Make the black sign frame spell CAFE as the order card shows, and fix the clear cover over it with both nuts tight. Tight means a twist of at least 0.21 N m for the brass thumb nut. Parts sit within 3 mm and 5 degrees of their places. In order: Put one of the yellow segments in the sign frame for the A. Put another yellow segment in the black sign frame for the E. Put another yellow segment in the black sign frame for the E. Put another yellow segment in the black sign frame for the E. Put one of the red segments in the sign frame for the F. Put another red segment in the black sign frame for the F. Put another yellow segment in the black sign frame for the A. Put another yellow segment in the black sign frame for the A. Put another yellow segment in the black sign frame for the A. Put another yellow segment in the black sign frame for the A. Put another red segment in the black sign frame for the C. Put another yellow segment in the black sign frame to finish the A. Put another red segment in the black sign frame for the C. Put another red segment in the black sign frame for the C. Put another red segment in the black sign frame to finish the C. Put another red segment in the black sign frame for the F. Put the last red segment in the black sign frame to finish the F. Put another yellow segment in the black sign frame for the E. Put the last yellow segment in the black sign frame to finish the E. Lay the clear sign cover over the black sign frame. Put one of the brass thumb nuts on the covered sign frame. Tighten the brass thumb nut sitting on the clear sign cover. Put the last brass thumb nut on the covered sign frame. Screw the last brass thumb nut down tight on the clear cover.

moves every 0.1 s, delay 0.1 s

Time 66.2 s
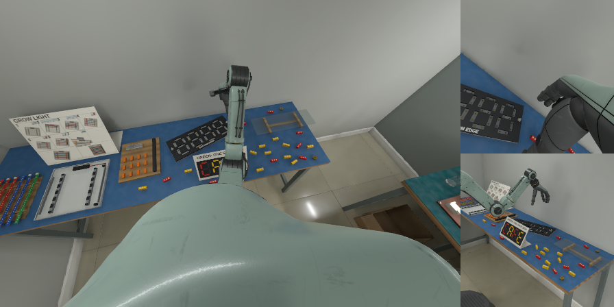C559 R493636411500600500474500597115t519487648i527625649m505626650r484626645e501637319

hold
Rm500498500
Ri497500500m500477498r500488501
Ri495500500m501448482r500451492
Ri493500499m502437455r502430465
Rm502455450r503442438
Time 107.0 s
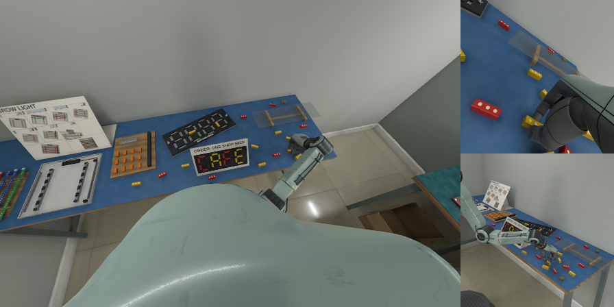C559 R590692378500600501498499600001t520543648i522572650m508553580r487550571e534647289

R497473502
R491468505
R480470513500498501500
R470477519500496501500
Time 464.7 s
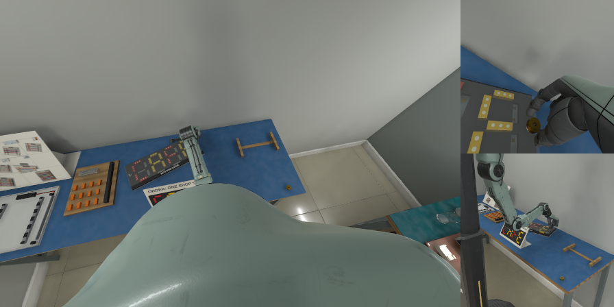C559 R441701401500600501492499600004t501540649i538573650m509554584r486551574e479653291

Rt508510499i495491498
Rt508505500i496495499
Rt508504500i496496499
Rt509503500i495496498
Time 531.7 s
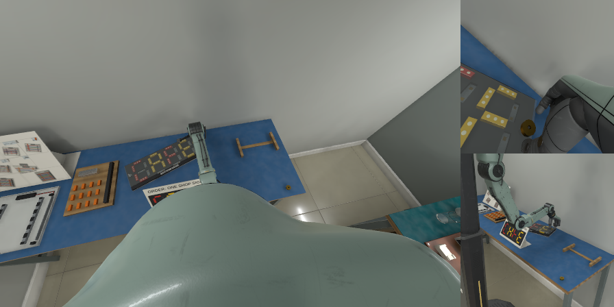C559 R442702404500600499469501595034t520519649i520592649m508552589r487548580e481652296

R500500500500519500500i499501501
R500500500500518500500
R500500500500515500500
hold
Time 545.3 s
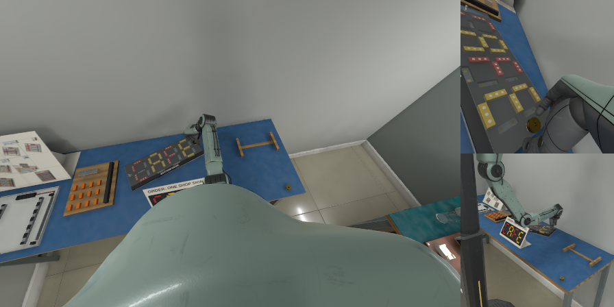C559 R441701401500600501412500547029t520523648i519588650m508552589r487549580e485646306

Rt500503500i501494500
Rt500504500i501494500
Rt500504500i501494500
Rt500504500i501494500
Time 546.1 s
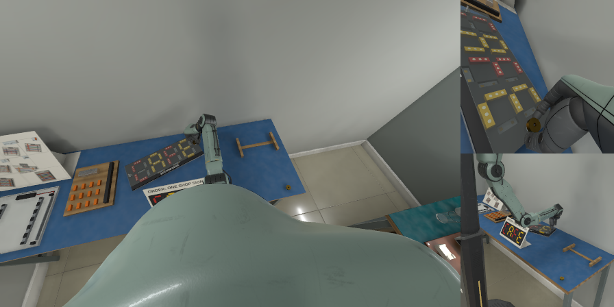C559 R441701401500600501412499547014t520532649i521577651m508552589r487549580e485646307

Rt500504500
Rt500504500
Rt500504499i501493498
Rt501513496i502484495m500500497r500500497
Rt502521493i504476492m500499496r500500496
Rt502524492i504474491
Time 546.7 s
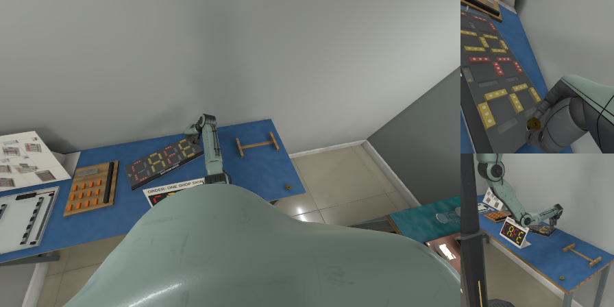C559 R441701401500600501412499547009t520536648i521576650m508552587r487549577e485646306

Rm500500496r500500497
Rm500500496r500500497
Rm500500496r500500497
Rm500500496r500501497
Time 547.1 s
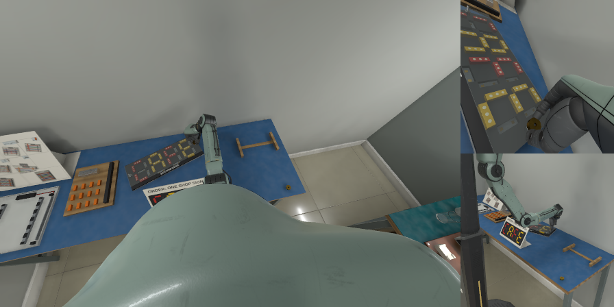C559 R441701401500600501411499547008t519536648i521575650m508552583r487549574e485646307

R500500500500503500500m500500496r500501497
R500500500500506500500
R501499500500508500500t504524492i504476491m500501497r500501497
R501500500500509500500
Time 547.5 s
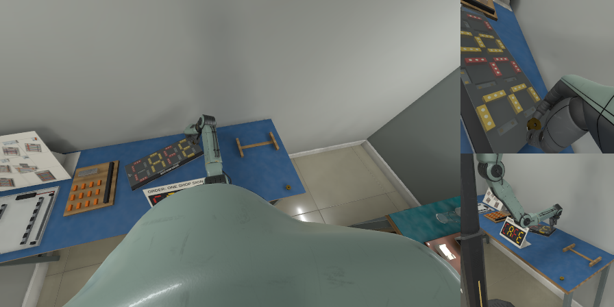C559 R441701401499600500415499553008t518536648i521575650m509552578r487550570e485647304

R500500500500509500500
R500499500500509500500m500502499r500501499
R501499500500508500500
R501500500500506500500
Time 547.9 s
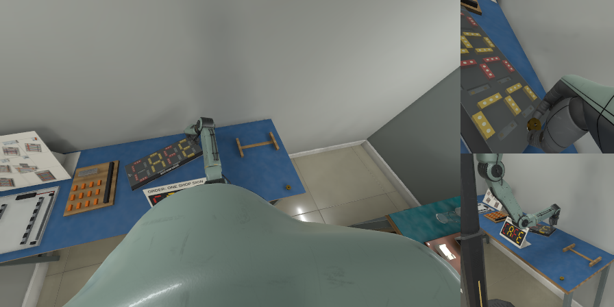C559 R441701401499600500422499563009t516536648i522575650m509554576r487551568e485649302

R501499500500504500500t508523492
R501499500500503500500
R500500500500499500500t510523492
hold
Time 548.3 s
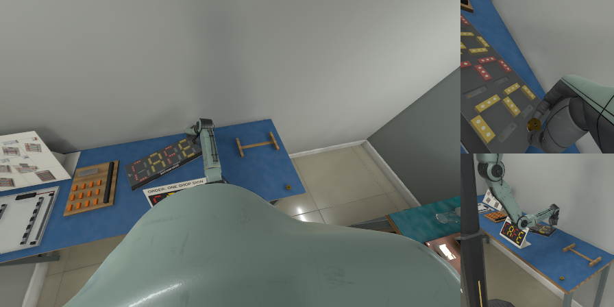C559 R441701401499600500424499565010t516536648i522575650m509554576r487551568e485650301

hold
hold
hold
R501500500500503500500t511524492
R501500500500505500500
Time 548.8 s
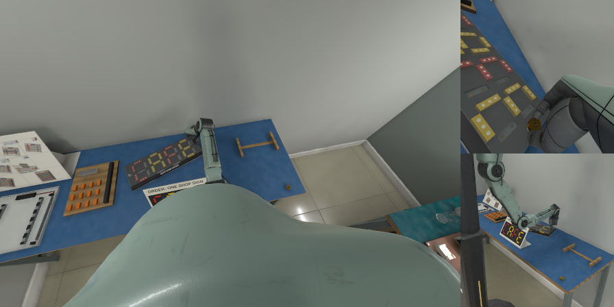C559 R441702401499600500425499566010t516536648i522575650m509554576r487551568e485650300

R501500500500505500500
R501500500500505500500
R501500499500504499500
R500500500500503499500
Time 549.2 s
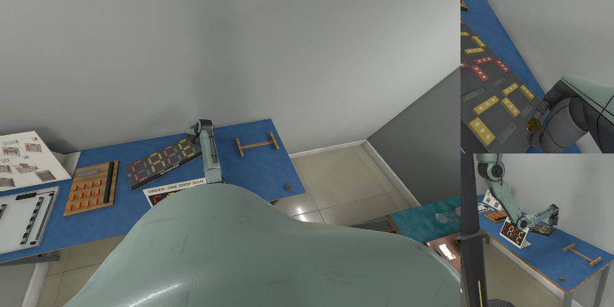C559 R441701401499600500429499570010t516536648i522575650m509555576r487551568e485650299

hold
R501500500500503500500t512525492i502477492
hold
R500500500500499500500
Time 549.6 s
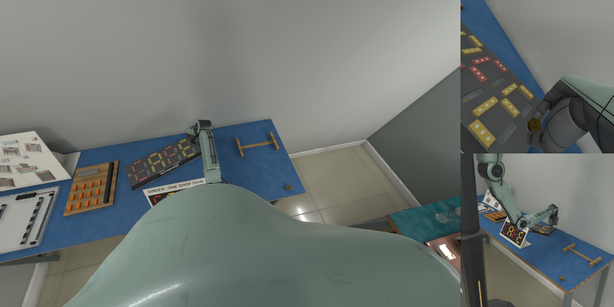C559 R441701401499600500430499572010t516536648i521575650m509554576r487551568e485651299

Rt513525492
hold
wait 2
Rt511519494i503483494
Rt504507499i501494499
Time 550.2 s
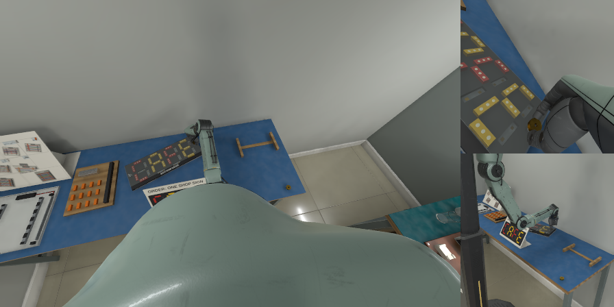C559 R441701401499600500429499570011t517536648i522575650m509555576r487551568e485650299

Rt500499500i499500500
Ri499501500
Rt501499500
Ri500501500
Rt501498500i500502500
Rt502494500i499507499m500498503r500499503
Rt502491500i498511499m500498508r500498507
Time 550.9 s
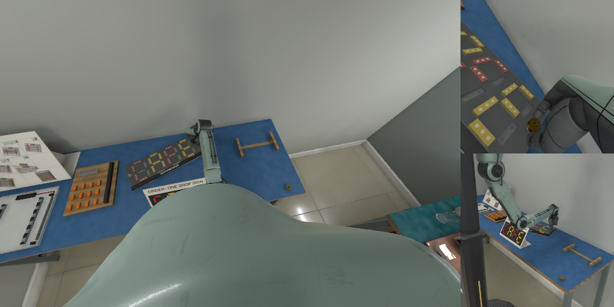C559 R441701401499600500429499571016t517532648i521579650m509554576r487551568e485650299

Rt502494500m500498509r500497508
Ri499503500m499500507r500499507
Rt501499500m499500506r500499505
R500499500t501500500i500498500m500500503r500500503
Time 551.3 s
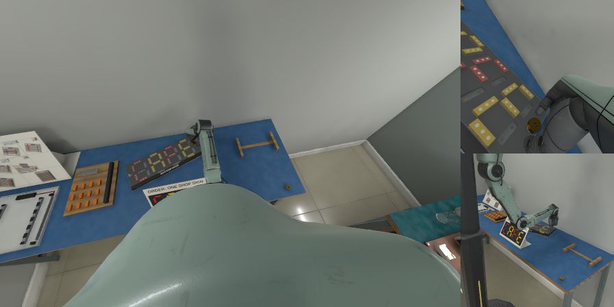C559 R441702401499600500430499571026t519525648i519588650m508552587r487548578e485650299

R500497500m500500503
R500494500
R500489500
R502483499
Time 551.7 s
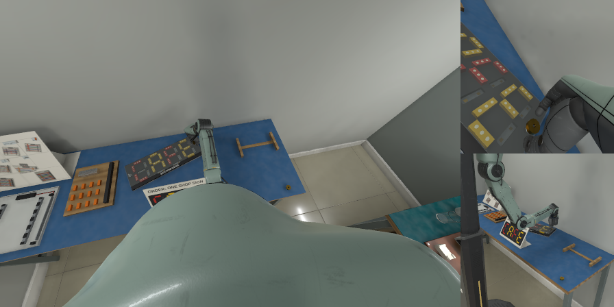C559 R441699401499600500430499571025t519525648i519587650m508552589r487548579e485650299

R509477495
R519475490500501500500
R529481485500503500500
R537490480499505500500
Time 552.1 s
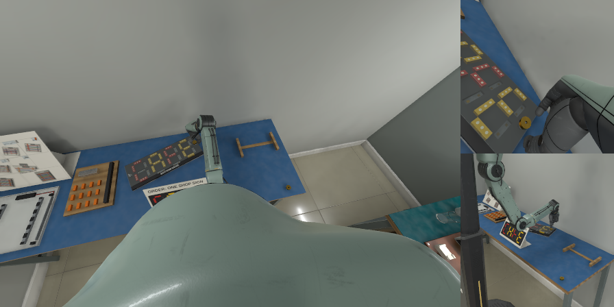C559 R449689396499600501431498572025t519525648i519587650m508552589r487548579e488653295

R542496478499508500500
R543499477499510500500
R543501477499511499500
R543501477499511499500
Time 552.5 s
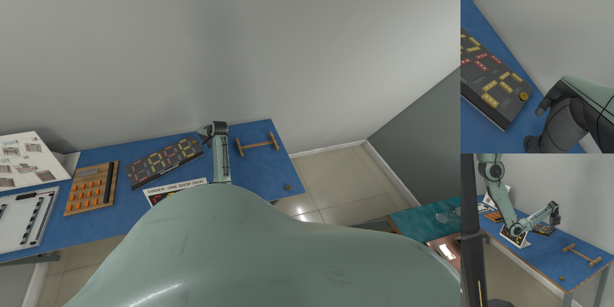C559 R467688386499600501442498582025t519525648i519587650m508552589r487548579e493658283

R542502477499511499500
R541502477499511499500
R542501477500511499500
R543501478500512500500
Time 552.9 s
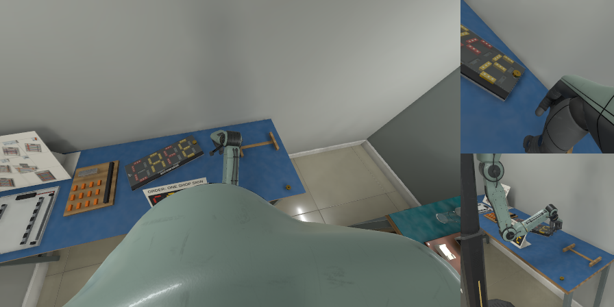C559 R483688377499600501455498589025t519525648i519587650m508552589r487548579e496660273

R543501478499512500500
R542501477499511499500
R543502477499511499500
R543502477499511499500
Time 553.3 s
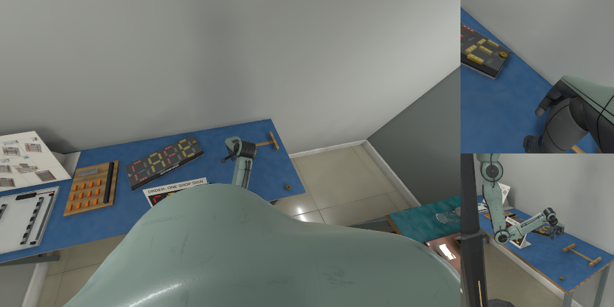C559 R505688366499600501474498596025t519525648i519587650m508552589r487548579e497662260

R543502477499511499500
R543502477499512499500
R542502478499512499500
R542501479500511499500
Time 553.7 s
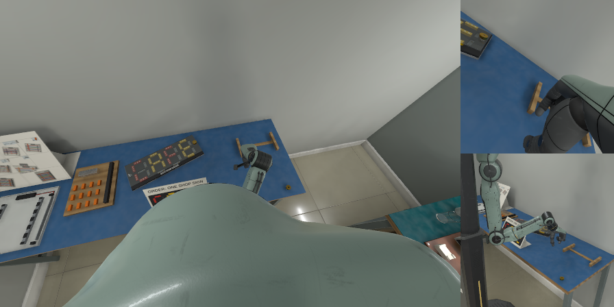C559 R524689356499600501491499600025t519525648i519587650m508552589r487548579e496663254

R542501478500511499500
R543500478499511499500
R543500478499511499500
R542501478499512499500
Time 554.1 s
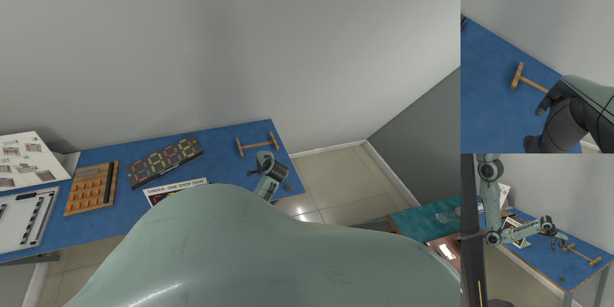C559 R540689347499600502505498600025t519525648i519587650m508552589r487548579e495663252

R542501477499512499500
R542501477499511499500
R543501477499511499500
R542502478500510499500
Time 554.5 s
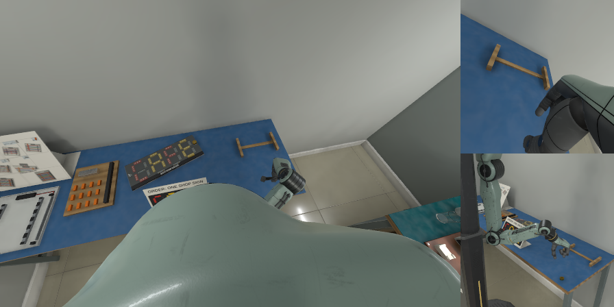C559 R561689336500600501525499597025t519525648i519587650m508552589r487548579e497663253

R541506478500506499500
R538512479
R530519484
R521525489
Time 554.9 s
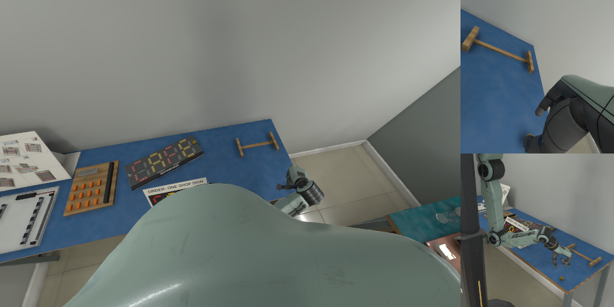C559 R577694327500600502530498595025t519525648i519587650m508552589r487548579e501662255

R511525494
R505522497
R502517499
R501512500
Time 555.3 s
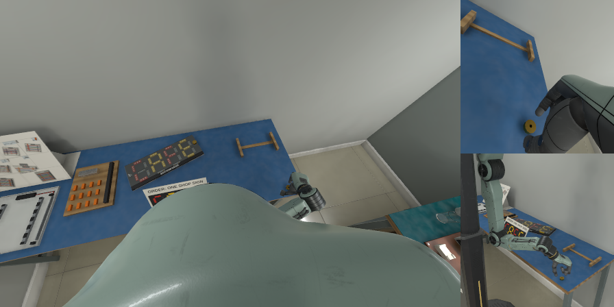C559 R581704325500600501530499595025t519525648i519587650m508552589r487548579e502662255

R500507500
R500502500
hold
hold
R501501502
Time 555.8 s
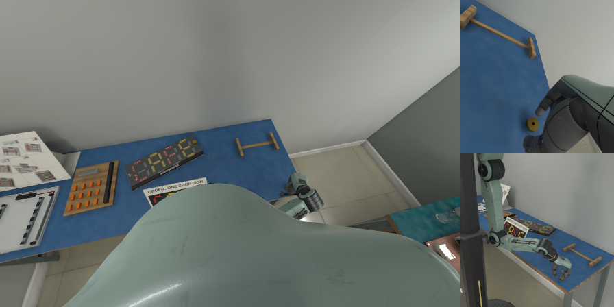C559 R581706325501600501530499595025t519525648i519587650m508552589r487548579e501662255

R502502504499499500500
R502503504
R501504502
R501505500
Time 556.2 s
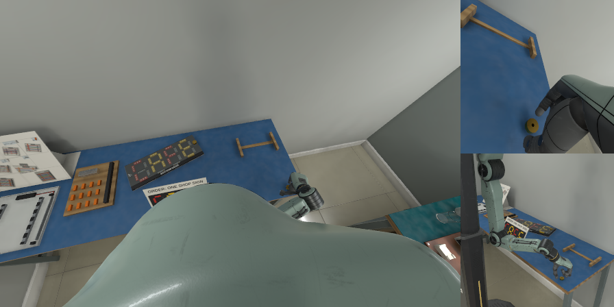C559 R581707327500600500529500596025t519525648i519587650m508552589r487548579e502662256

R500505500
hold
R500501500
hold
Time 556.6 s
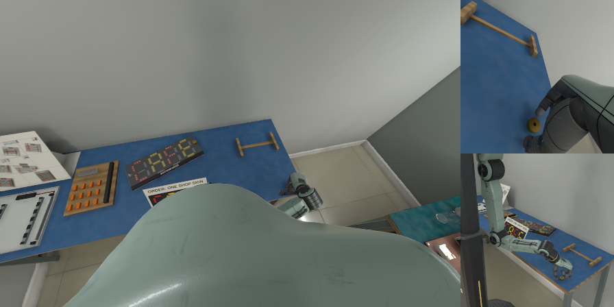C559 R581708327500600500529499596025t519525648i519587650m508552589r487548579e502662256

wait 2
R500500500t500502500i500498500
Rt500504500i500496500
hold
Rt500503500i500496500
Rt500503500i501496500
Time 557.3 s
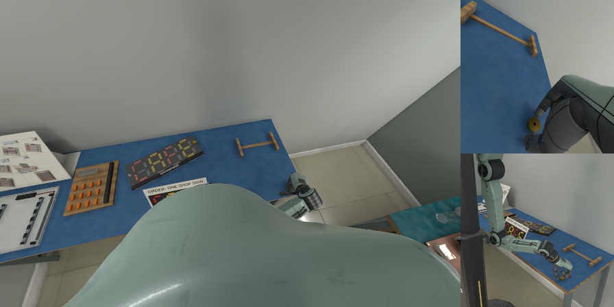C559 R581709327501600500529499596020t520529648i520584650m508552589r487548579e502662256

hold
Rt500503500i500496500
Rt500503500
Ri500496500
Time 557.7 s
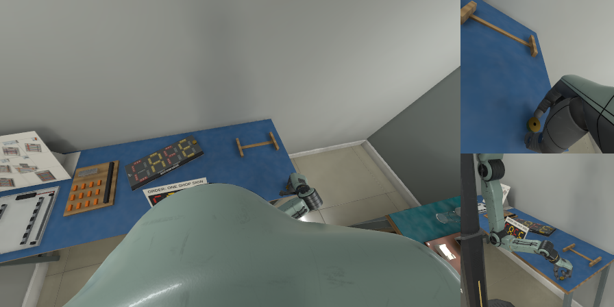C559 R581709327501600500529499596016t520531648i521581650m508552589r487548579e502662256

Rt500503500i501496500
Rt500503500i501496500
Rt500503500i500501500
Rt500501500i500498500
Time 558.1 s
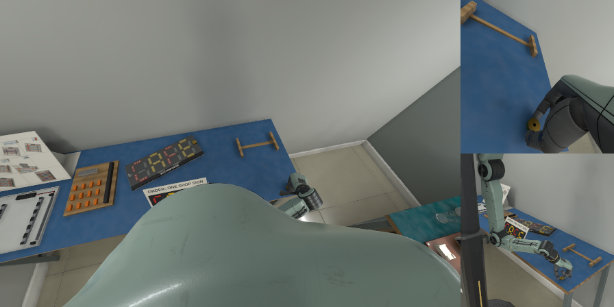C559 R581708327501600500529499596011t520535649i521578650m508552589r487548579e502662256

Rt500504499i500494499m500500497r500500498
Rt500506498i501492498m500500496r500500496
Rt500507499i501491498m500500496
Rm500500496r500500497
Ri501493498m500500496r500500497
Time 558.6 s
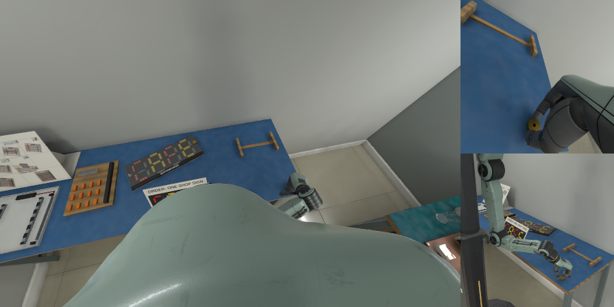C559 R581709327501600500529499596010t519535648i521576650m508552586r487548576e502662256

Rt501508498m500500496r500500497
Rm500500496r500501497
Rm500500496r500501497
R500499500
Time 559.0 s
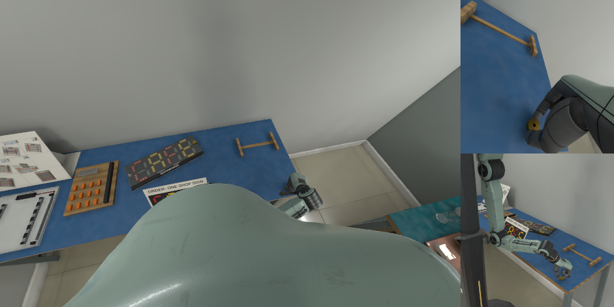C559 R581708327501600500529499596010t519535649i521576650m508552580r487549572e502662256

R500497500m500501497r500501497
R500495500
R500493500
R500494500m500501499r500502499
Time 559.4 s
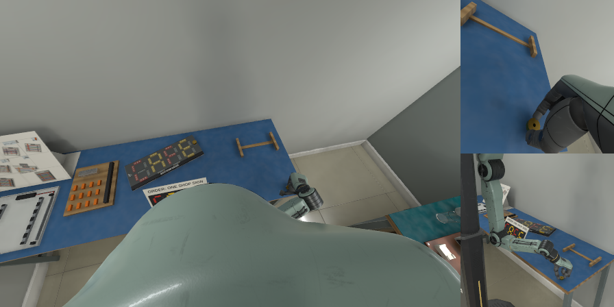C559 R581707327501600500529499596010t519535649i521576650m508553577r487550569e502662256

R500497500
hold
hold
R500493500
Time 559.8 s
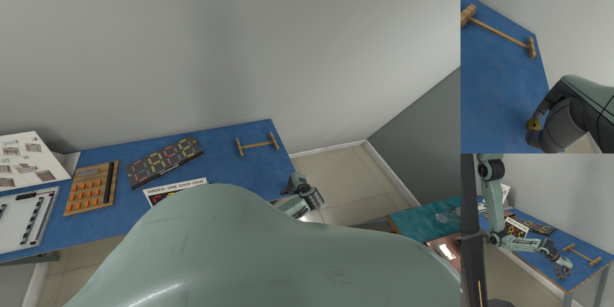C559 R581706327501600500529499596011t519535649i521576650m508554576r487552568e503662256

R499486501
R493481504
R485480508
R475482514500498500500
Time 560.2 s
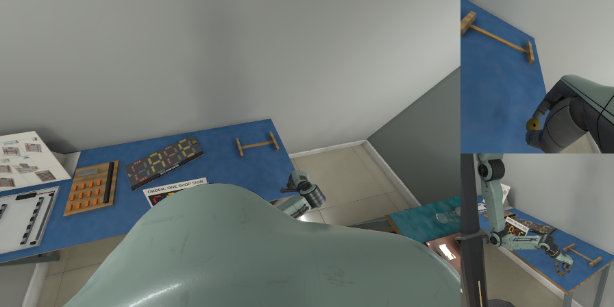C559 R579699328501600500529499596011t519535649i521576650m508554576r487552568e503662256

R466485518500496501500
R460489521500494501500
R457492523500491500500
R456494524500490500500
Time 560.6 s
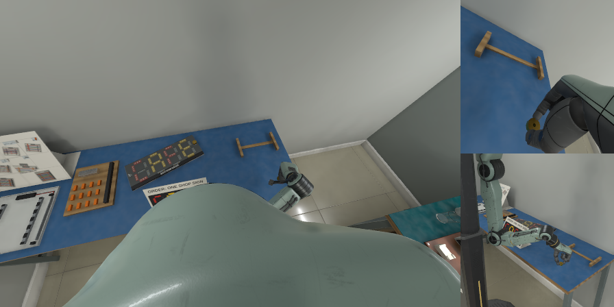C559 R564693336501600500522500598011t519535649i521576650m508554576r487552568e499663255

R455495524501490501500
R455497524501490501500
R455498524501490501500
R455498524501490501500
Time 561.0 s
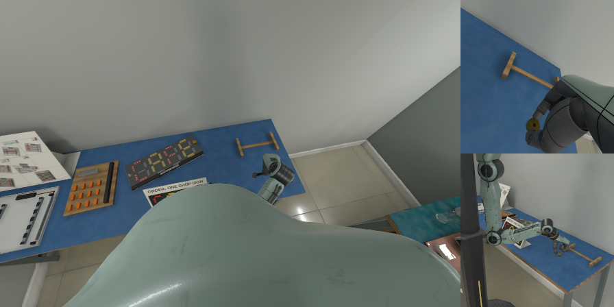C559 R544691347501600500507500600011t519535649i521576650m508554576r487552568e496663253

R455497525500491501500
R456497525500491501500
R456497524501490501500
R456497523501490501500
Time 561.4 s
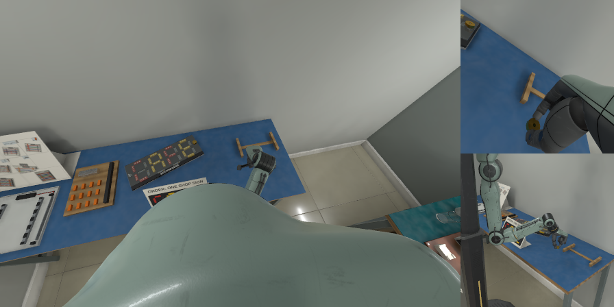C559 R521690359501600500491500600011t519535649i521576650m508554576r487552568e497663256

R454497522501490501500t502508498
R453498520501490501500
R453498517500490501500
R452498515500490502500
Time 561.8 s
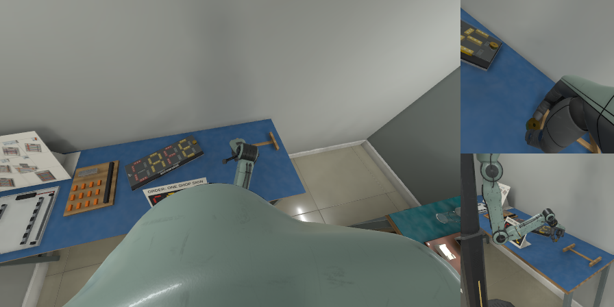C559 R503689367501600500478500597011t520536649i521576650m508554576r487552568e497662260

R451498512501490502500
R450498509501490501500
R449499507500490501500
R449499504500490501500
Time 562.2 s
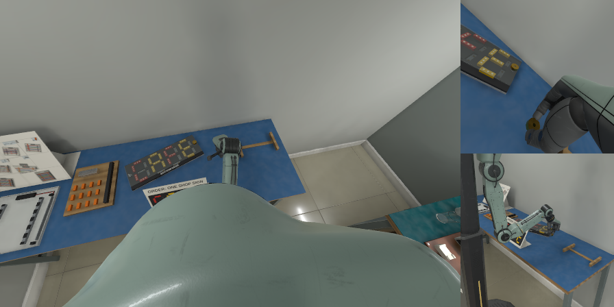C559 R478688372501600500461500592011t520536649i521576650m508554576r487552568e495662266

R449499502501491501500
R450500499501491501500
R450500496500490501500
R450499494500490501500
